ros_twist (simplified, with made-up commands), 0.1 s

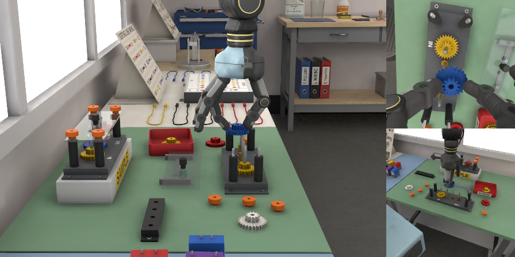R 564 98 132, 2 1 -100, 93 36 2, 31, tips 0 -24 176, 30 95 176, 0 30 178, -30 94 176. Base. Camera 284 1317 462, 29 -92 -27, -95 -30 -1

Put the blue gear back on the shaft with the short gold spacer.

twist: {linear: {x: -0.039, y: 0.004, z: -0.067}, angular: {x: 0.00, y: 0.00, z: 0.00}}
gripper: {position: 0.016}
thumb: {thumb_x: 0.000, thumb_y: 0.000, thumb_z: 0.000}
index: {index_x: 0.000, index_y: 0.000, index_z: 0.000}
middle: {middle_x: 0.000, middle_y: 0.000, middle_z: 0.000}
ring: {ring_x: 0.000, ring_y: 0.000, ring_z: 0.000}
cmd_vel: {linear: {x: 0.000, y: 0.000}, angular: {z: 0.00}}
